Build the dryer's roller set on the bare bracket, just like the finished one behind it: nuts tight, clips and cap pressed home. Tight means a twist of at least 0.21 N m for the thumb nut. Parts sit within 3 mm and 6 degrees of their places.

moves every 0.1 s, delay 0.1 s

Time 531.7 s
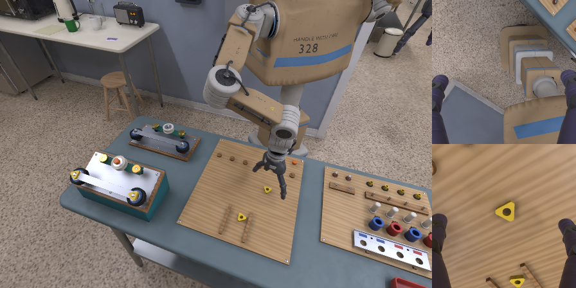C545 R551679375500600500558500418126t500424646i500573647e506585388 L664577438500600500407500463126t500575646i500426647e697509483

R500501501500498500500t500513500i500488500
R499502501500496500500t500512500i500489500
R499503501t500509499i500490499
R499503501t500507500i500489500
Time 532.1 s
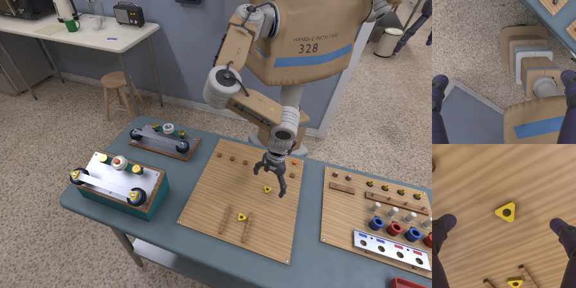C545 R551680375500600501560501420105t500438646i500560647e506586388 L664577438500600500407500463126t500575646i500426647e697509483

R500503501t500506500i500489500
R501503501t500506500i500488500
R501503501t500507500i500489497
R500503501t500507500i500489493
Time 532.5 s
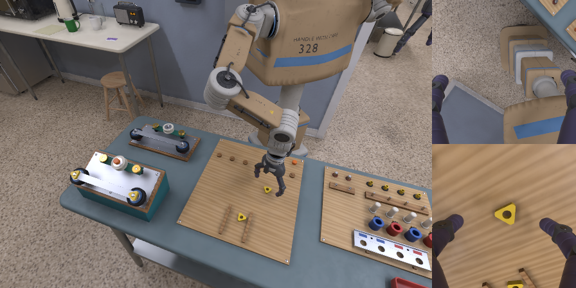C545 R551682375500600500560501420079t500448646i500544645e507587388 L664577438500600500407500463126t500575646i500426647e697509483

R500503501t500508500i500488486
R500503502t500508498i500488487
R500502502t500508495i500489491
R501502501t500508491i500497496
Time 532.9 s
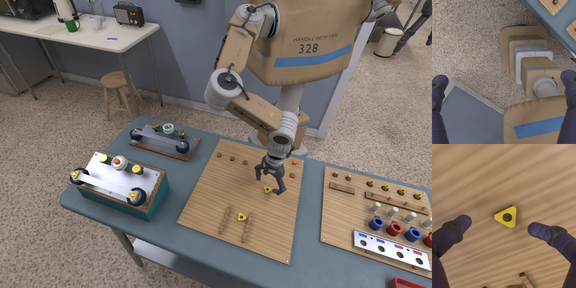C545 R551684375500600501560501420054t500458643i500529632e507588389 L664577438500600500407500463126t500575646i500426647e697509483

Rt500510488i500498498
Rt500511489i500498500
Rt500509493i500497500
Rt500504500i500498500
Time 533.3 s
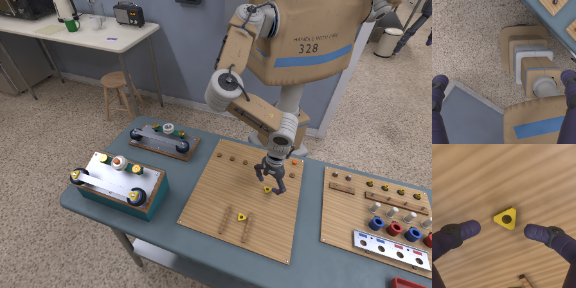C545 R551685375500600500560501420041t500470631i500528631e507588389 L664577438500600500407500463126t500575646i500426647e697509483

Rt500493505
Rt500498499
Rt500502497
Rt500505496
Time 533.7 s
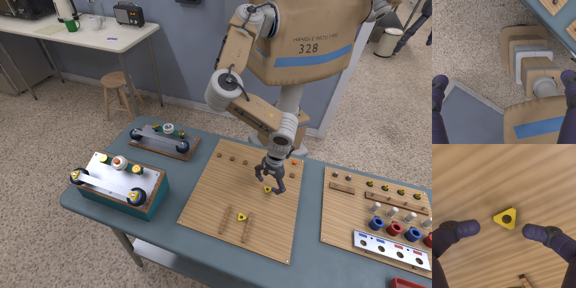C545 R551684375500600500560501420041t500469631i500527631e507588389 L664577438500600500407500463126t500575646i500426647e697509483

hold
Rt500503499i500498499
R500500501i500499500
R500503501
R500507502i500501500
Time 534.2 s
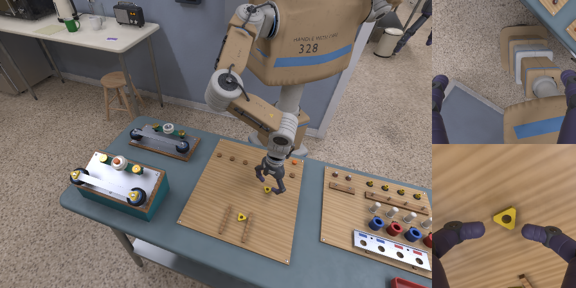C545 R551685375500600500560501420036t500473630i500526630e507589389 L664577438500600500407500463126t500575646i500426647e697509483

R500509502
R500508501e505502500
R500505501
R500503501
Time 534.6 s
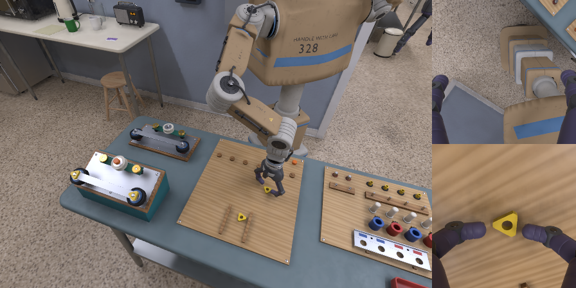C545 R551689375500600501560501420037t500473630i500527630e509590389 L664577438500600500407500463126t500575646i500426647e697509483

hold
hold
hold
R500499501
R500502500
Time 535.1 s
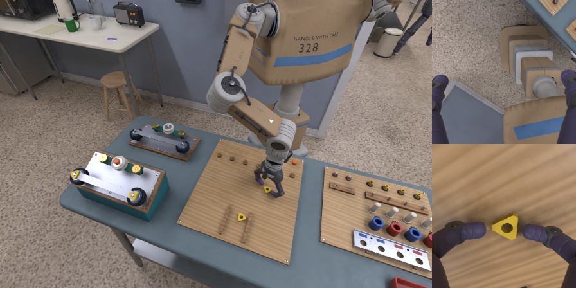C545 R551690375500600500560501420037t500473630i500527630e509590389 L664577438500600500407500463126t500575646i500426647e697509483

R500504500
R500503501
R500501501
R500501502i500500501
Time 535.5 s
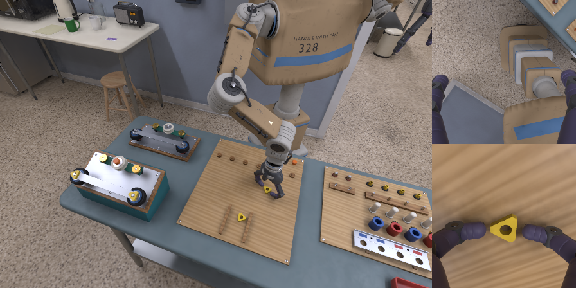C545 R551691374500600500560500420037t500473629i500526629e509591389 L664577439500600500407500463126t500575646i500426647e697509483

R500500502
Rt500500501i500500502
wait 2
Rt500505500i500496501
hold
Ri500495500
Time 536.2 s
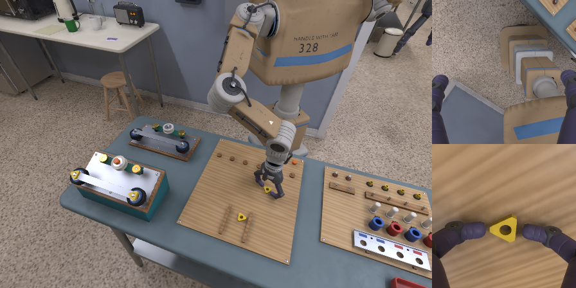C545 R551691374500600500560500420033t500475630i500525630e509591389 L664577438500600500407500463126t500575646i500426647e697509483

R499499502t500502500i500495500
hold
R500500501t500502501i500496501
R500500501t500499500i500499500
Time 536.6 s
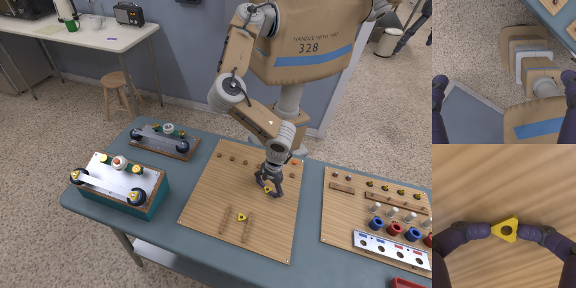C545 R551691374500600500560500420025t500478630i500520630e509591389 L664577438500600500407500463126t500575646i500426647e697509483

Rt500501499i500497499
Rt500502498i500494497
hold
Rt500504499i500494498
hold
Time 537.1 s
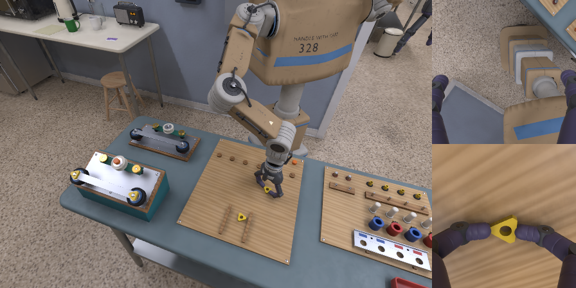C545 R551692374500600500560501420023t500479629i500518629e510591389 L664577438500600500407500463126t500575646i500426647e697509483

hold
Rt500504499
R500500501
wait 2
R500495501
R500492501
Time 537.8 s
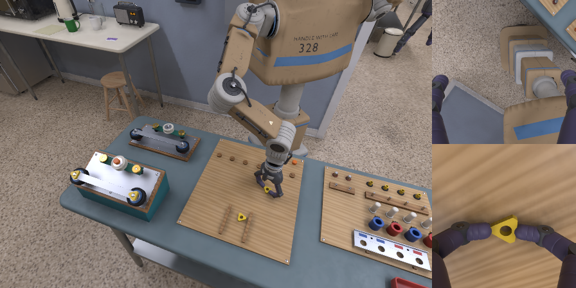C545 R551691375500600500560501420023t500479629i500519629e509591389 L664577438500600500407500463126t500575646i500426647e697509483

R500490501t500503499
R500489501t500502500i500497500
R501489501t500501500
R501491501
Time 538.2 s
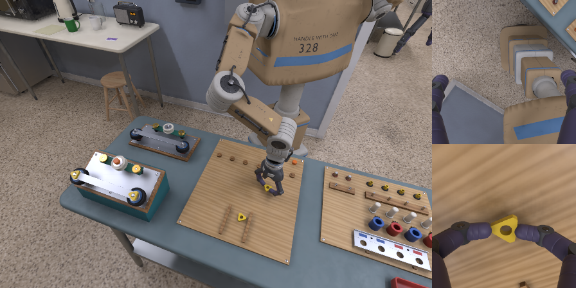C545 R552687374500600500560500420024t500479630i500519630e508589389 L664577438500600500407500463126t500575646i500426647e697509483

R500494501
hold
hold
hold
R498496503
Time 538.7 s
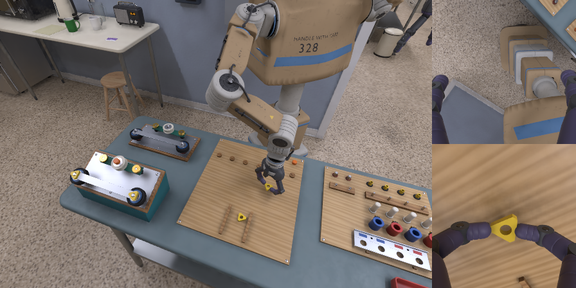C545 R551686374500600500560501420024t500479630i500519631e508588389 L664577438500600500407500463126t500575646i500426647e697509483

R496494504
R494492505
R492489506
R488486506
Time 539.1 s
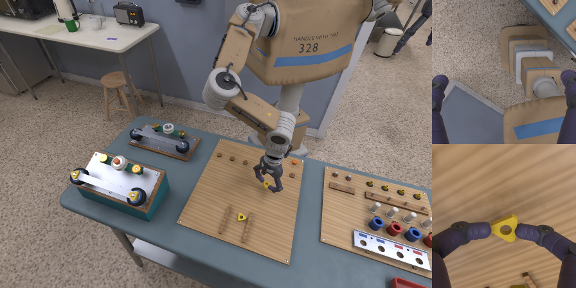C545 R549683376500600500560500420024t500479630i500519631e504587389 L664577438500600500407500463126t500575646i500426647e697509483

R485485508
R481485511
R477487513500499500500t500502499
R472487514500498500500
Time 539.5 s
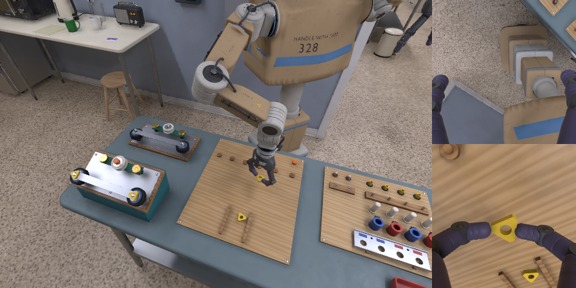C545 R540677380500600500561500421024t500479630i500519631e495583393 L664577438500600500407500463126t500575646i500426647e698509483

R469487515500496500500
R465488517500495500500
R464489518501495500500i500496498
R464489519501494501500
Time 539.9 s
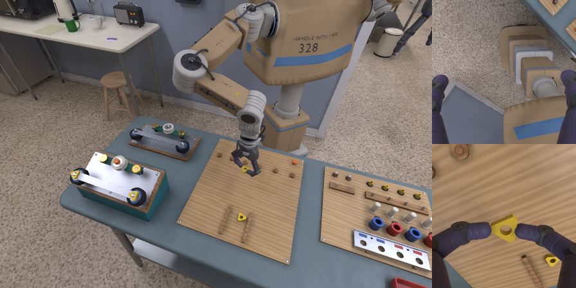C545 R523672388500600500567500426023t500479630i500519630e480578402 L664577438500600500407500463126t500575646i500426647e698509483

R465489519500494501500
R466490520500495500500i500497499
R466492521501495500500
R464493520501494500500
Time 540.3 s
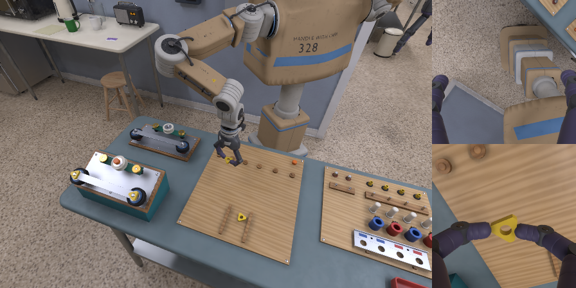C545 R510669395500600500572500431023t500479630i500519630e468573415 L664577438500600500407500463126t500575646i500426647e697509483

R463493518500494500500
R462494517500495501500
R462496517500495501500
R463497518500495500500e487488537
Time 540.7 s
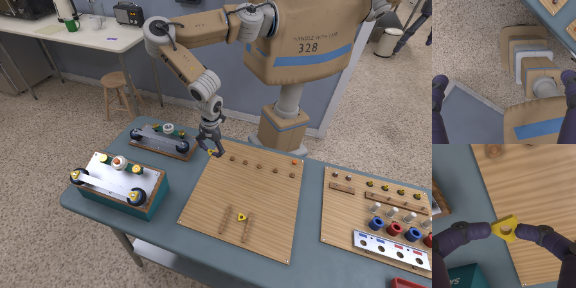C545 R491667404500600500579500438023t500479630i500519630e459566431 L664577438500600500407500463126t500575646i500426647e698509483

R464497520500495500500
R463497520500495500500
R462498520500494500500
R462499520500494500500e497491529
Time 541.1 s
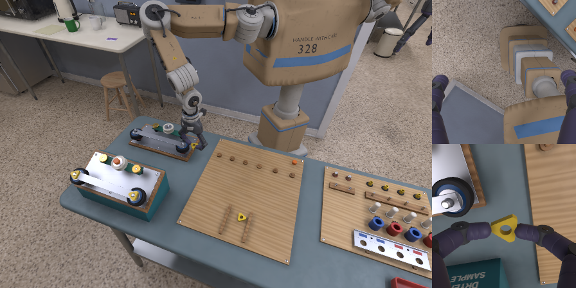C545 R474666412500600500584500445023t500479630i500519630e456560447 L664577438500600500407500463126t500575646i500426647e697509483

R463500519500495501500i500496498
R464500519500495501500t500503499i500495498
R463500520500494500500t500502500i500497499
R463500520500494500500
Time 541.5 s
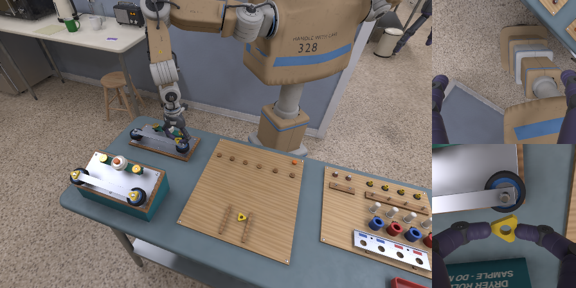C545 R458667421500600500588500452023t500479630i500518630e456556456 L664577438500600500407500463126t500575646i500426647e697509483

R462499521500495500500
R461499521499495501500t500502499
R463499520499495501500e501499509
R464499519500495500500
